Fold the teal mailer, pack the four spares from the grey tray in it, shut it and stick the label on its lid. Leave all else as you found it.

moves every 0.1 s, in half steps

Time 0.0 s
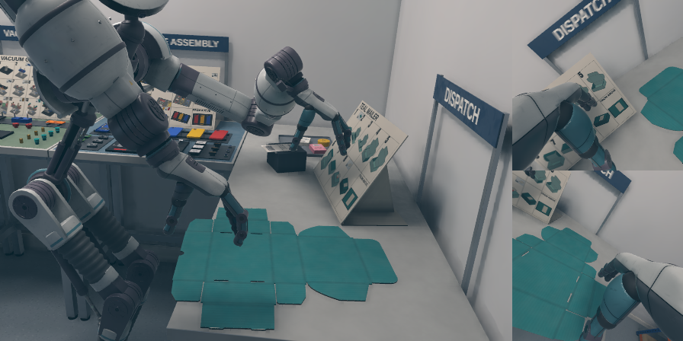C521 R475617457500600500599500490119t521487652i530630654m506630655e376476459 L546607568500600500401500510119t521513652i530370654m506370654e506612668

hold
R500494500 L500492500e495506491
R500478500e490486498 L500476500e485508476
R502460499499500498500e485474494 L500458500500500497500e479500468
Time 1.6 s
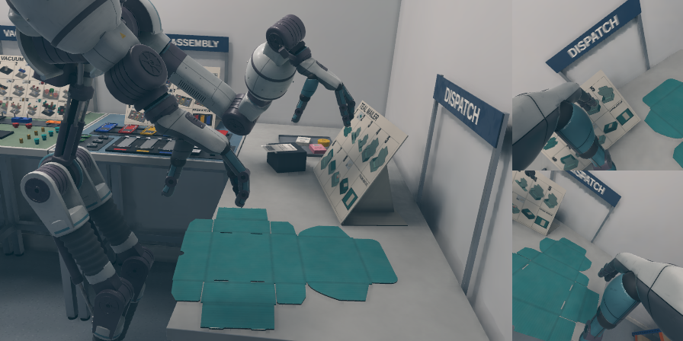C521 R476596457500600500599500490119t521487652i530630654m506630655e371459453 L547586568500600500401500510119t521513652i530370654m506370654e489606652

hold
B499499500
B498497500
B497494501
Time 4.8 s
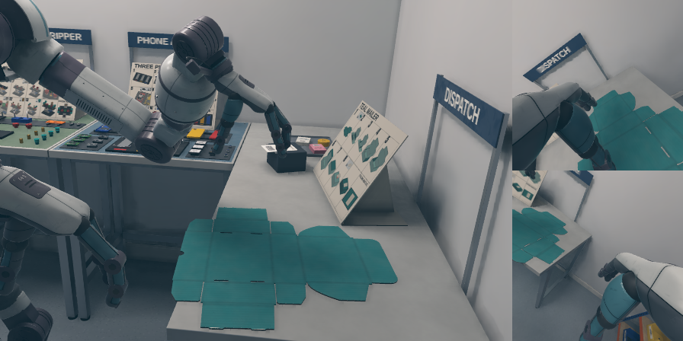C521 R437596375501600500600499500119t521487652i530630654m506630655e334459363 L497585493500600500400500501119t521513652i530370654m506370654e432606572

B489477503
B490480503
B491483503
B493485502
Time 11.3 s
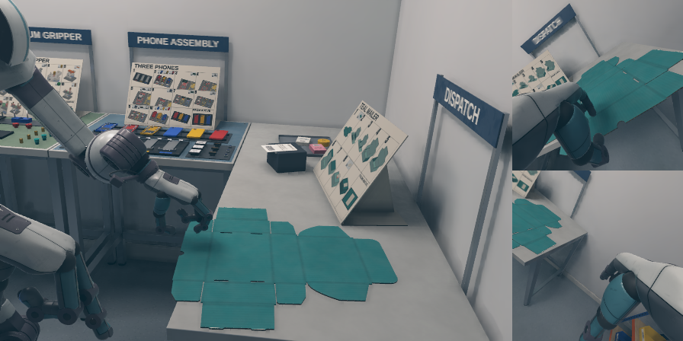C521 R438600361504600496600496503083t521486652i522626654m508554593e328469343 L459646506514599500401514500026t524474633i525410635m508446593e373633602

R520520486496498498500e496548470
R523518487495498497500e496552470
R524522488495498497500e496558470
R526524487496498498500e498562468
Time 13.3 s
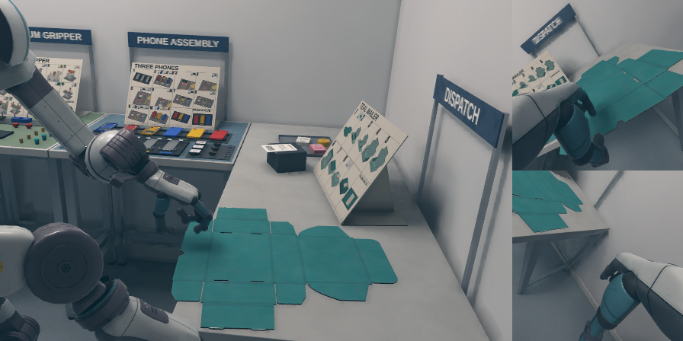C521 R472636367500598482596505528083t521486652i522626654m508554593e344551325 L459646506514599500401514500026t524474633i525410635m508446593e372633602

R539536554499484506500e549578522
R538532559499482506500
R535532565501480507500
R536530569501480507500
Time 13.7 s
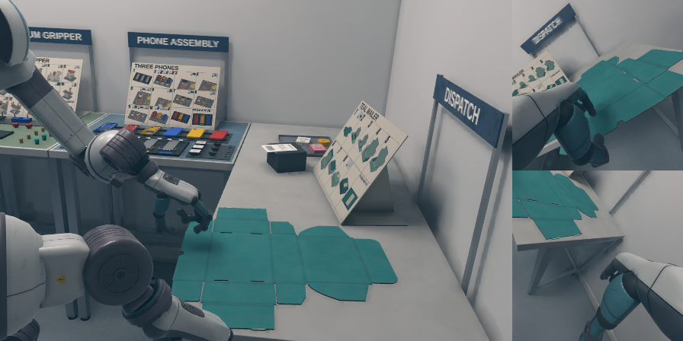C521 R480643380497598482591510541083t521486652i522626654m508554593e355567330 L459646506514599500401514500026t524474633i525410635m508446593e372633602

R535526575501480507500e556576540
R535522577501478507500e557574544
R532520580501476507500e558568549
R531512583502474506500e559560550
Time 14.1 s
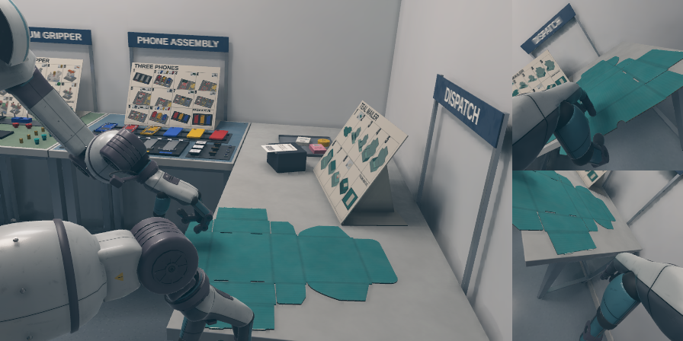C521 R487647397495598482582514556083t521486652i522626654m508554593e367583339 L459646506514599500401514500026t524474633i525410635m508446593e372633602

R528512585504474507500e559556553
R527510587502474506500e557552554
R527504587502474506500e557546557
R524500589504474505500e555542558
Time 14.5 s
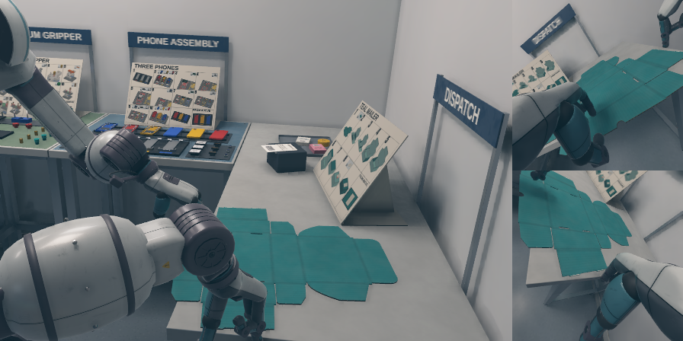C521 R493649412493598483571517569079t521486652i519618656m508554593e380594350 L459646506514599500401514500026t524474633i525410635m508446593e373633602

R520500597505472503500i503512497e554540560
R512502616507466505500i503526494e556540565
R503502634508462506500i502542491e558540571
R505504627506462508500i503545488e557538573
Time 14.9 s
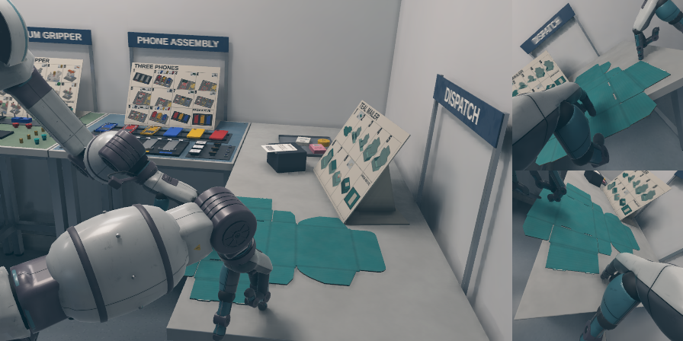C521 R497648435495599485554515583086t521486652i521632652m508554593e390602363 L459647506514599501401514499026t524474633i525410635m508446593e372634602

R515488588504468505500i504520492e551520562
R511490574504472505500i500501500e546516560
R509486568504474502500i498489505e541514557
R506484570504476502500i498487506e537514555
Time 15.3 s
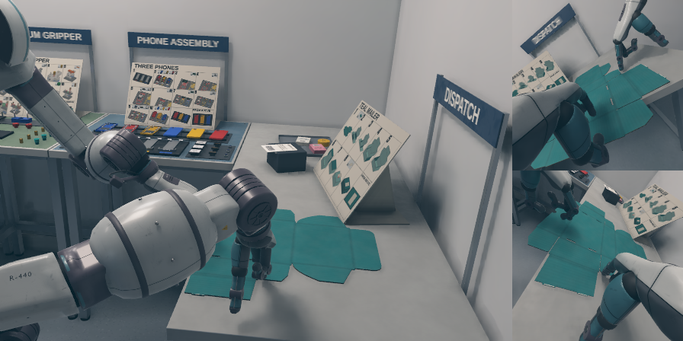C521 R500645451496599486535514593088t521486652i522635651m508554593e400606376 L459646505514599501401514500026t524474633i525410635m508446593e372633603

R504482571504476502500i499492503e534510552
R504484569504478502500e531508547
R504486559503480500500e528506544
R502486550503482500500e524506542
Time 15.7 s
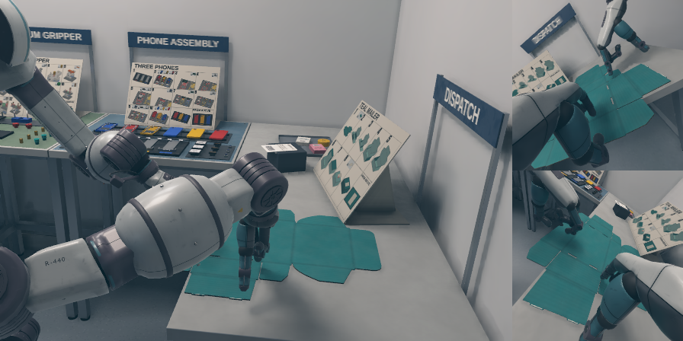C521 R501642465498599488520512597084t521486652i522627654m508554593e407607386 L459647506514599500401514500026t524474633i525410635m508446593e373634602

R499484547504484499500e520504538
R498488545503486500500e518502535
R500488541502486499500e517502530
R501488536502488499500e516500526
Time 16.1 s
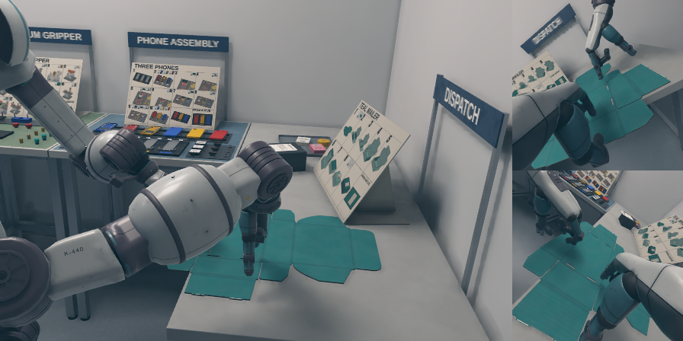C521 R501639474499600490509510599084t521486652i522627654m508554593e412608394 L459646506514599500401514500026t524474633i525410635m508446593e373633602

R499492527503490500500e512502521
R499492521503492500500e510500518
R499496514e506500513
R500496510500496500500e505500509
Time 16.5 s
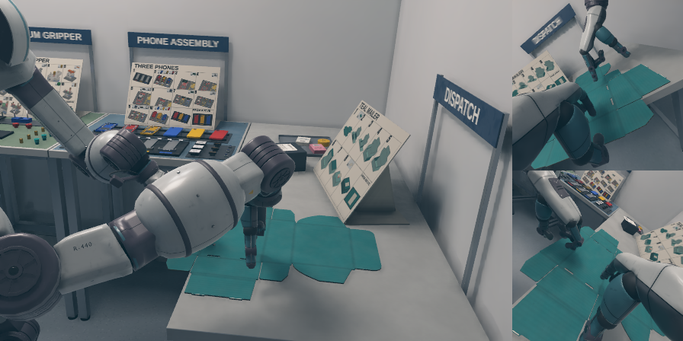C521 R501637478500600491504509600084t521486652i522627654m508554593e414608397 L459646506514599500401514500026t524474633i525410635m508446593e373633602

hold
hold
hold
hold
hold
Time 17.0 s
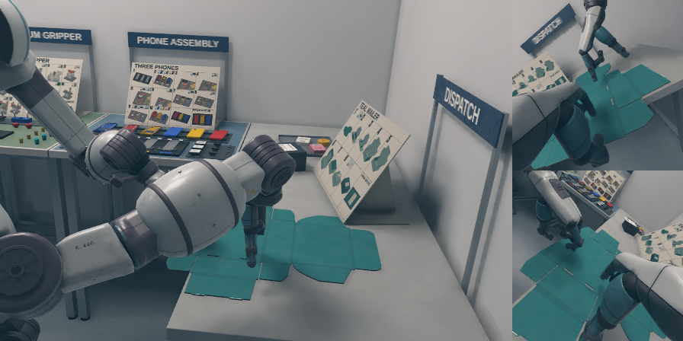C521 R501637478500600491503509600084t521486652i522627654m508554593e414608398 L459646506514599500401514500026t524474633i525410635m508446593e373633602

R493510539500508500500t500503501i500496501
R486522578500514500500t500506502i500495501
R480530599500516500500t500509501i500495500
R482530595500516500500t500505501i500499499
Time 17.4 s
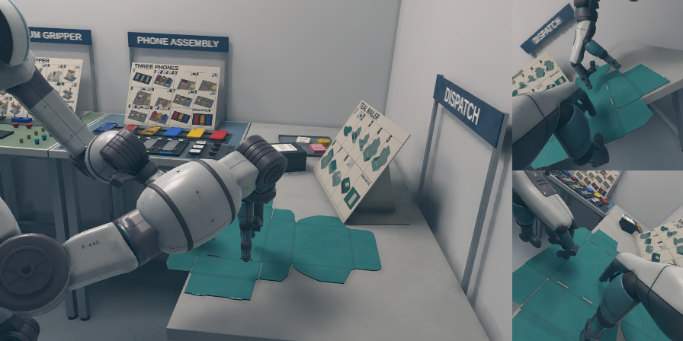C521 R498641492499600491511509599072t522492654i522617656m508554593e414612405 L459647506514599500401514500026t524474633i525410635m508446593e373633602

R487536567500510500500t500504500i500503498
R492542535502506499500t500503500
R497538513
R498532501
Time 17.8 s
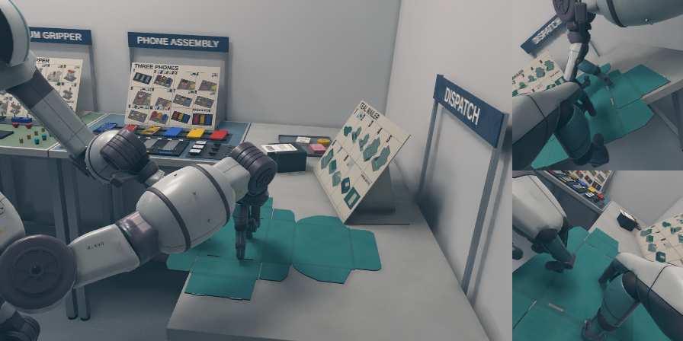C521 R497648501498600492517508598066t522497654i522613657m508554593e413616410 L459646506514599500401514500026t524474633i525410635m508446593e373633602

R499536498497500500500i500508498
R499544496t500509501i500499500m500500497
R501544486t500520501i501488501m500499496
R501542473t501527501i502480502m500500496
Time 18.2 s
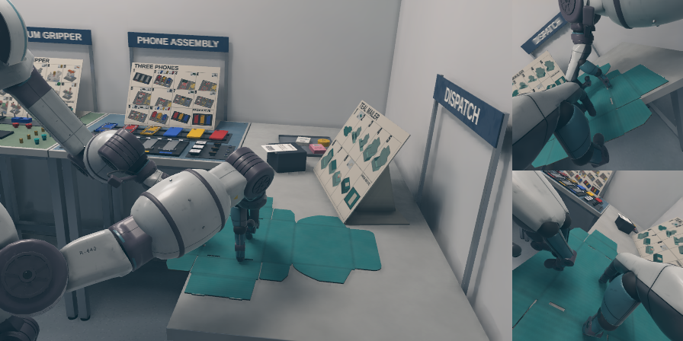C521 R496649501500600496517503598060t522503654i521613657m508554591e411617409 L458646506514599500401514500026t524474633i525410635m508446593e372633602

R501540460t501519500i502480501m500500496
R501540453t500509499i501484500m501500496
R498540450487498503500t499497500i501493500m501500496
R501542450t499483500i501496499m500500496
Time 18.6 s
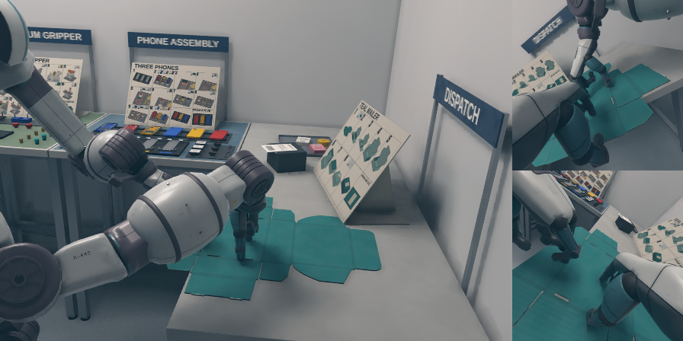C521 R496649496500600497516503599042t523524654i520619655m509554585e409617405 L458647506514599500401514500026t524474633i525410635m508446593e372633603

R506540451t499479500i502494500m500500496
R511540453488500504500t498478500i501494501m500501497
R516540453t498483499i500491502m500501501
R521538457490498503500m500500504 L510498500500502500500
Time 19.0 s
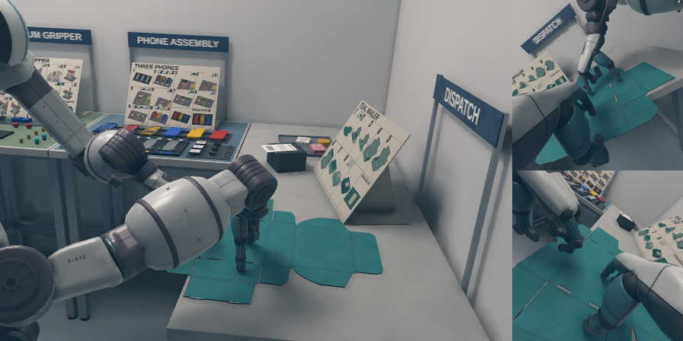C521 R497649490499600496515504599064t523508655i522630652m509554581e409616402 L458646506514599500401514500026t524474633i525410635m508446593e372634602

R524536463t499496499i499484503m500500505 L521492514500508500500
R526534466t498498500i499482504m500500502 L537490529500514500500
R528534467490500500500t498499500m500500499 L537498529498514501500
R527534470t498498500i499483504m500500499 L525510518498508501500
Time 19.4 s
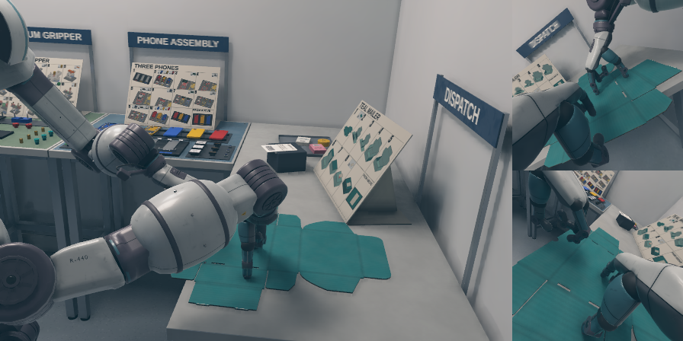C521 R501649484499600496513504599069t524503654i523631652m509554585e410614401 L463645511514599499401515508026t524474633i525410635m508446593e374629608

R518536475t497499500 L515510506
Rt497500500i498483504 L508506501500502500500
Ri498482504m500500499
Rt498502500i499480504m500501498
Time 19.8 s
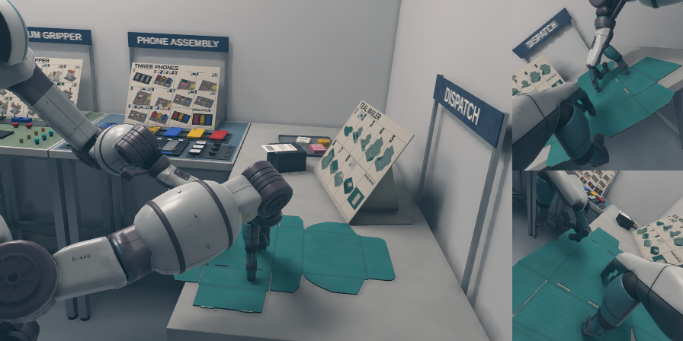C521 R503649482499600496512504599069t524503654i523631652m509554585e411613401 L464646512515599499402515509026t524474633i525410635m508446593e373629610

Rt498503500i499479504m500500497
R507536487488502502500t498504500m500500496
Rt498504500m500500497 L507504496e507496502
Rt497502500i498480504m500501498 L510506497
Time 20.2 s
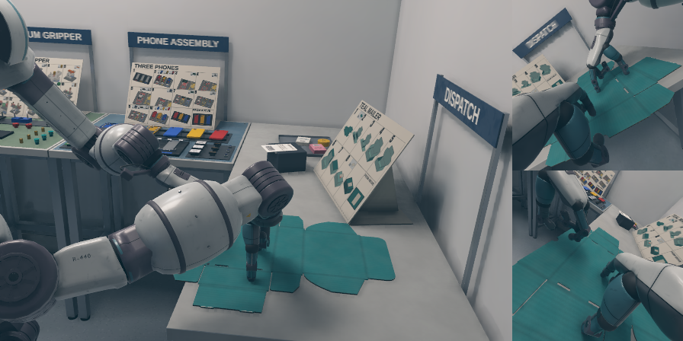C521 R503649482499600496512504599069t524503654i523631652m509555580e411613401 L464646511515599498402515509026t524474633i525410635m508446593e374628610

Rt497501500i498481504 L512506498
Rt497500500i498482504m500500501
Rt497499500i498483504m500500502
Rm500499503
